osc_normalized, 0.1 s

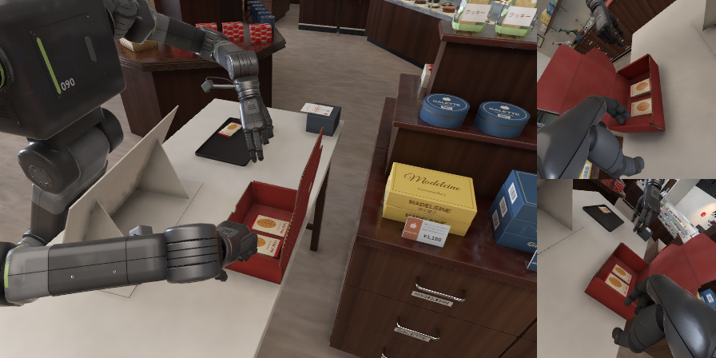R 480 -195 941, 0 11 -99, 3 99 11, 25, tips 15 19 124, 15 74 125, 6 44 75, -10 40 66, -22 39 60. L 413 165 966, 14 7 -99, -45 89 0, 64, tips 15 -7 124, 24 -87 125, 7 -86 125, -10 -40 66, -21 -40 59. Base. Camera 667 -560 1470, -22 75 -62, 96 29 1

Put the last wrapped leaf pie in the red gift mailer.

[0.000, 0.000, 0.000, 0.000, 0.000, 0.000, 0.47, 0.000, 0.000, 0.000, 0.000, 0.000, 0.000, 0.000, 0.000, 0.000, 0.000, 0.000, 0.000, 0.000, 0.000, 0.000, -0.067, 0.133, 0.011, 0.010, -0.016, 0.086, -0.34, 0.000, 0.000, 0.000, 0.000, 0.000, 0.000, 0.000, 0.000, 0.000, 0.000, 0.000, 0.000, 0.000, 0.000, 0.000, 0.000, 0.000, 0.000]
